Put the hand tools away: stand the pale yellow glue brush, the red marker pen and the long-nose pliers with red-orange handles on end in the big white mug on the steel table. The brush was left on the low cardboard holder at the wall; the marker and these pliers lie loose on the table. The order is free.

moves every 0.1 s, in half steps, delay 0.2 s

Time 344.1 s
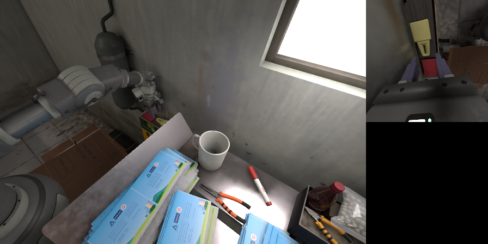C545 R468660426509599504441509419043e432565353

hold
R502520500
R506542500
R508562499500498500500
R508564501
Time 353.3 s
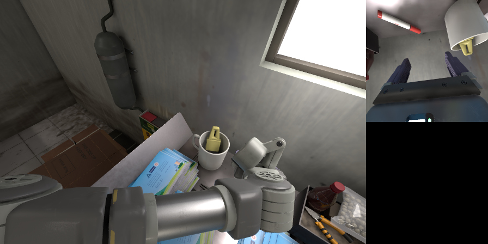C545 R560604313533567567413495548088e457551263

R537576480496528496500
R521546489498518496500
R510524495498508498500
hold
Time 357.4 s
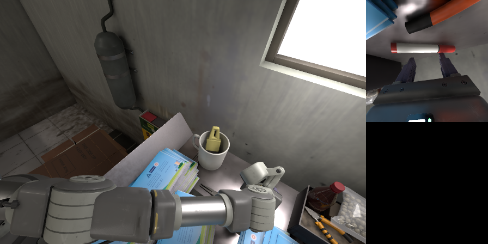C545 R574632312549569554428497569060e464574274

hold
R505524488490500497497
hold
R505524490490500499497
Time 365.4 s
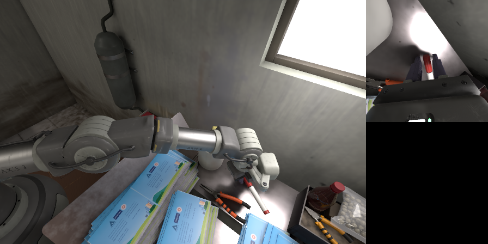C545 R562636319529595510590469530029e462567304

hold
hold
R500500500500500500495
hold
R500498500500500500495
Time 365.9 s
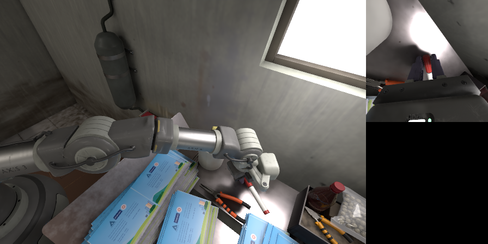C545 R562636319529595510590469530019e462567304

hold
R500498500500500500495
R498496500
R494478498
R490456497
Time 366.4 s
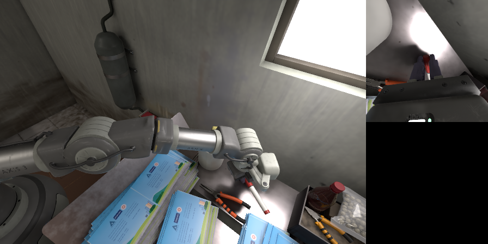C545 R562636319529595510590469530017e462567304

R488438495
R486438495
R490456497
hold
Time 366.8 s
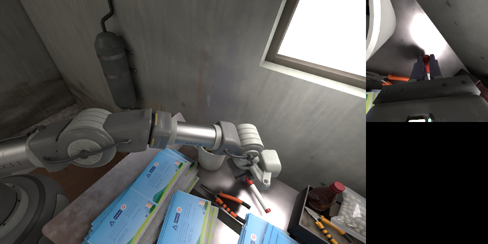C545 R561631319530595510590469530017e460561304

R498494500
hold
hold
R498486504508502499500
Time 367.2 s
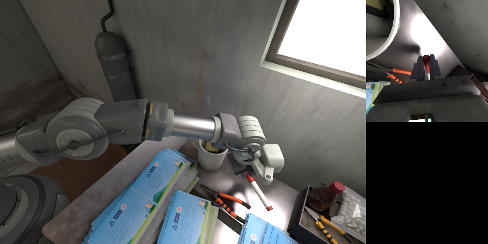C545 R560625318529595510590469530017e459556304

R496470506516504501500
R493448510528508502500
R489434513536512502500
R487424517542514501500
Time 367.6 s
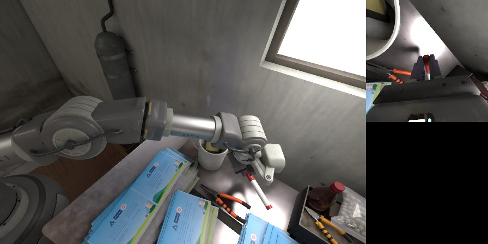C545 R559622319529594514591468527017e459554304

R487420517544516501500
R487418517544516503500
R487418517546516503500
R487418519546514503500
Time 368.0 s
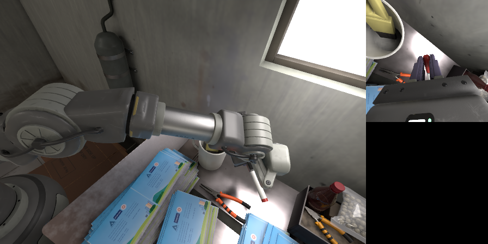C545 R557610322531588535592463510017e456544298

R487418517546514501500
R485422517546514501500
R483422517546514501500
R479426519544514503500
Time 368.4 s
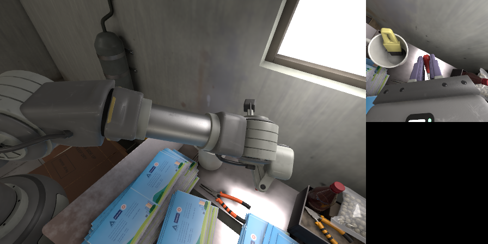C545 R555595325535576554593464491017e453535291

R479432521544514503500
R474438526544514503500
R470446526546516501500
R462454531546516501500
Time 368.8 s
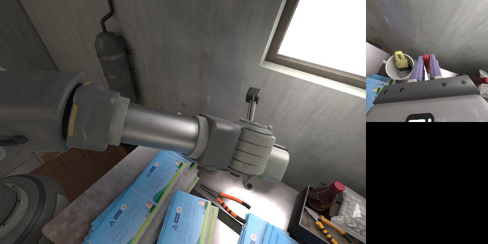C545 R552583329540560570592470474017e448526284

R454466535546516501500e466462466
R446478540544514503500
R445486542542512503500
R450490535536510502500
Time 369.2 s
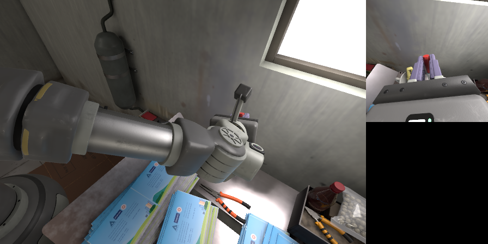C545 R545575334547539579588480457017e442519277

R462494527528508500500
R477496516
hold
hold
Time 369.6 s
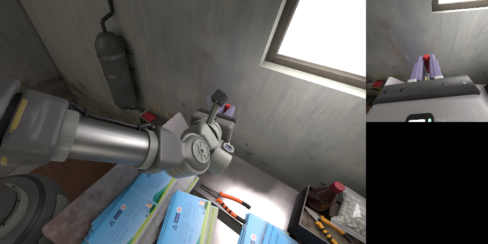C545 R537574340552522582585491448017e438516272

hold
R500520498
R500542498
R500570498
R500584500502500500500
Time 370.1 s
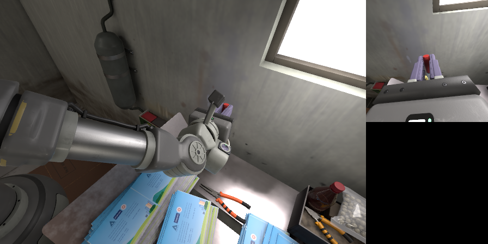C545 R537574341552521582585491448017e438516272

R498596500
R500598500
R500592500
R500580500
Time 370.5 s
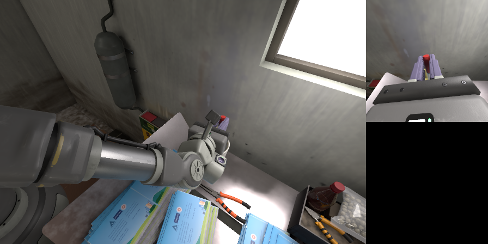C545 R537588341552520583585491448017e444523270

R498564500
R498546500498500500514
R498526500498500500513
hold
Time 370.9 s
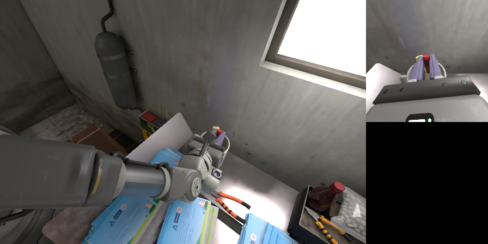C545 R537603341552520583585491448017e450532269

hold
hold
hold
hold
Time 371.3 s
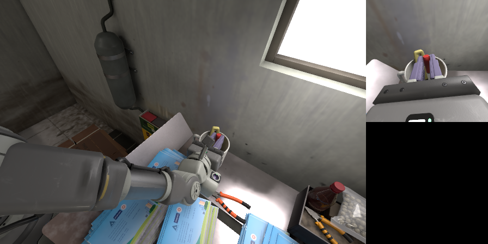C545 R537606341552521583585491448027e451534269

hold
R493480490
R489458481
R480428467
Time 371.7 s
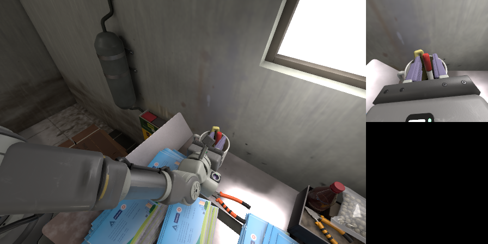C545 R537606341552521583585491448030e451534269

R475414459498500500539
R481424453488494499500
R489448449474490496500
R501478450463484492500
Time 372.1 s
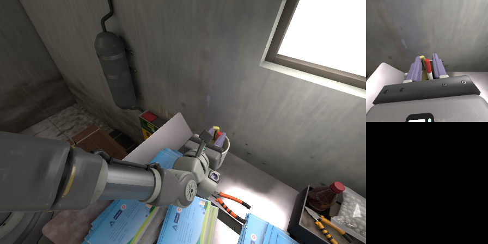C545 R533594335553522582585491448030e445526267

R507496451459484493500
R511504455457484493500
R513506455457484493500
R511506457457484491500
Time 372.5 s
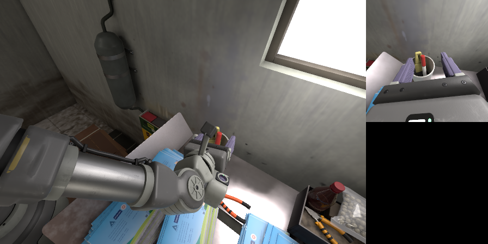C545 R533590326547537580588478459069e439518268

R511506457457484491500
R511508457457484493500
R511510459457484493500
R512514461457484493500
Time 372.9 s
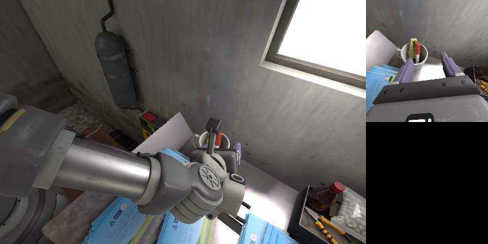C545 R535591319541555573590465475069e438516272

R510516463457484491500
R510516465455484493500
R510518469457484493500
R510522471457484493500
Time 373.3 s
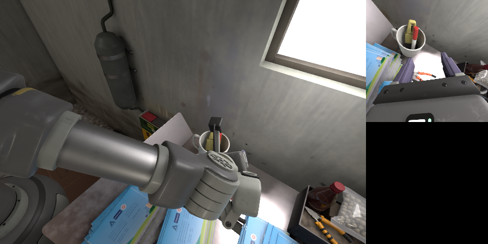C545 R537594312537570561590457495069e439516277

R510524473457484491500
R510526473457484491500
R509526477457484491500
R509528479457484493500
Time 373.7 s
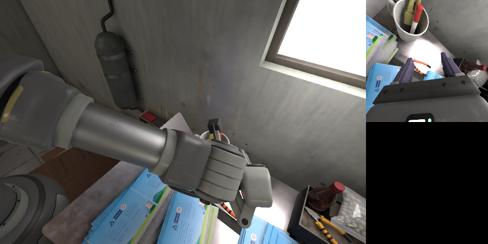C545 R539598306536582544587454516069e440517282

R509528481455484493500
R509530483455484491500
R509534483457484491500
R507536486457484491500
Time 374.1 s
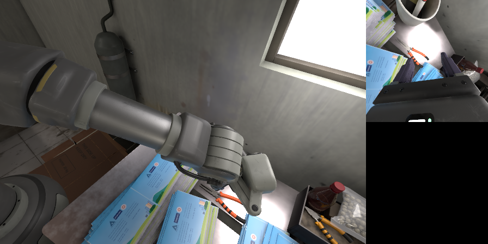C545 R541603303536590525583457536069e441518289

R507536488457484493500
R507536492457484491500
R507536492457484491500
R509536489457484491500
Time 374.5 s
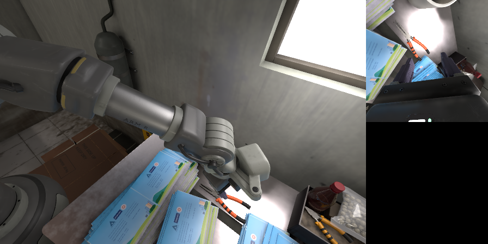C545 R542609300539592505576465555069e442520297

R509534491455486491500
R509536491455486491500
R507534492455484491500
R507534492457484493500
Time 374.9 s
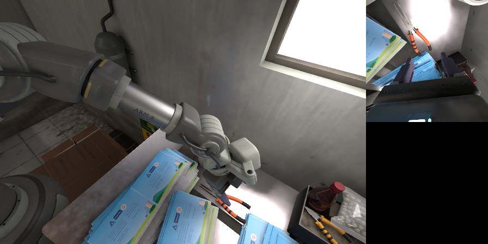C545 R544615298544589486568477569069e442524308

R507534492459486493500
R508528493466488494500
R506520496474490494500
R502510496
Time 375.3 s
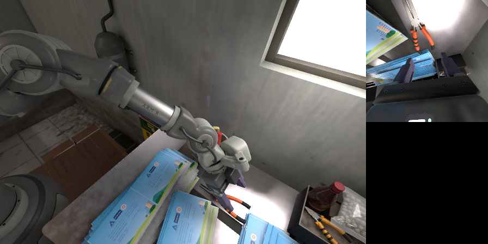C545 R545621297550581468560494579069e442531320

R500504498494498498500
hold
hold
hold
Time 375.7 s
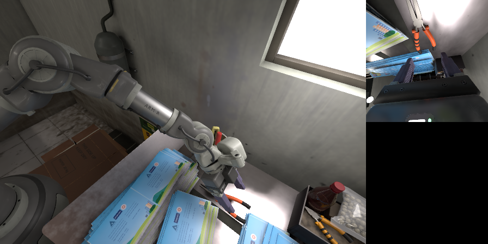C545 R546623296552577463558500582069e442536327

R508514495500500502500
R515530489502500504500
R525550482504500506500
R527556480504500506500
R521552487504500504500
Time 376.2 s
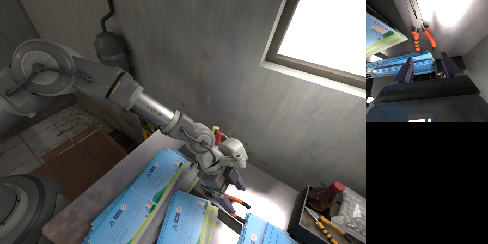C545 R547625296551577463558500582069e444538326

R511540491
R504522498
hold
hold
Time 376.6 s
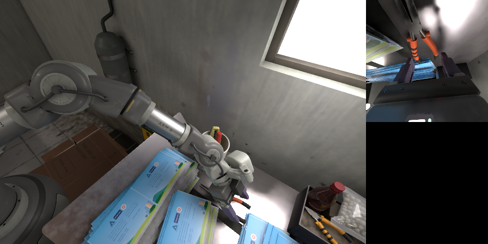C545 R551635293549580465558500581069e449545322

R498500500500500500496
hold
R498500500500500500496
R500500500500500500496
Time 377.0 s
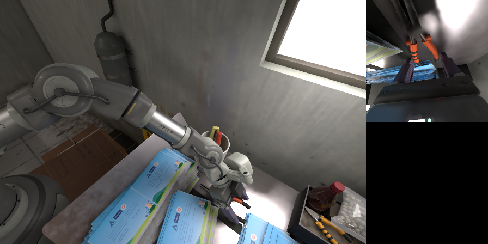C545 R551636293549580465558500582069e450545322

hold
R500500500500500500496
hold
R500500500500500500496
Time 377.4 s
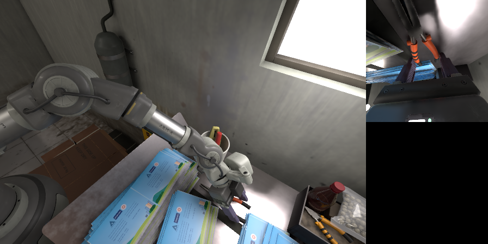C545 R551636293549580465558500582058e450545322

hold
R500500500500500500496
hold
R500500500500500500496
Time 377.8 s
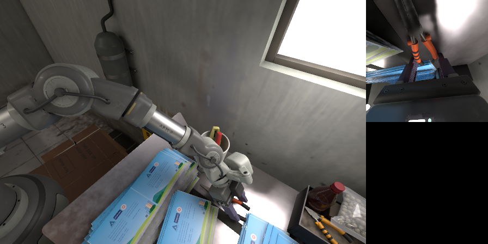C545 R551636293549580465558500582053e450546322

R500496500502500500505
R500486500
R498470500
R494450502
R488434507
R481420513
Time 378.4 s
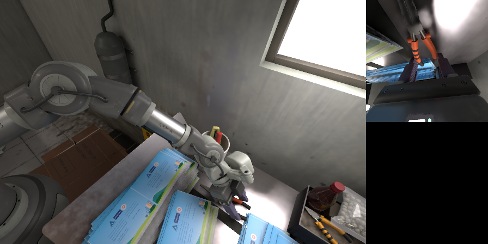C545 R551633293549580466558500582053e449544321

R471412518
R462410527498500500496
R450414533
R441420542500500502496
